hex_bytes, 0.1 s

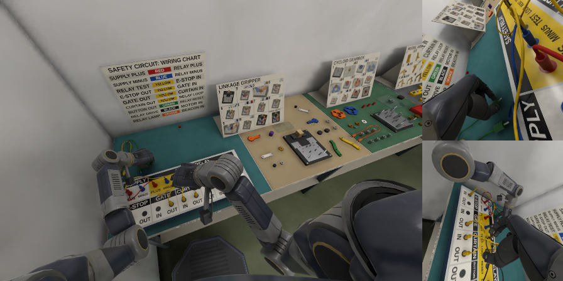R -81 529 215, 0 98 22, -98 -4 18, 43, tips 15 18 125, 24 76 125, 7 76 125, -10 40 66, -21 39 60. L -317 688 387, -15 97 19, -77 0 -64, 1, tips 15 -35 125, 16 -57 126, 7 -44 68, -10 -40 60, -21 -40 54. Base. Head -11 52. Camera 708, 0 78 62, 100 0 0

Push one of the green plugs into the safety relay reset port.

7F87EE8008008008008C28008008008008008008008008008008008008008008007F174680282080E887FFF7FF81C80E8007E980C80080080080080180F7FB7F4806800800800800800
